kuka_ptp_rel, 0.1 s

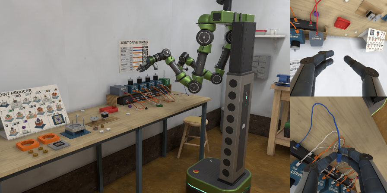R joints -34 11 118 -36 -102 -122, 490 -14 1020, 10 12 -99, -80 60 0, 6, tips 0 -11 144, 12 11 146, -12 12 147. L joints 23 3 138 -46 -80 -98, 493 496 1170, 69 41 -60, -33 91 24, 24, tips 0 22 145, 12 -20 146, -12 -20 146. Torso joints 678. Base. Camera -923 1961 1443, 66 -71 -24, -73 -68 0

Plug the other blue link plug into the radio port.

R: PTP_REL {A1 2.03, A2 1.07, A3 -1.22, A4 -0.88, A5 -1.11, A6 1.51}
R: GRIP(0.0)
L: GRIP(24.2)
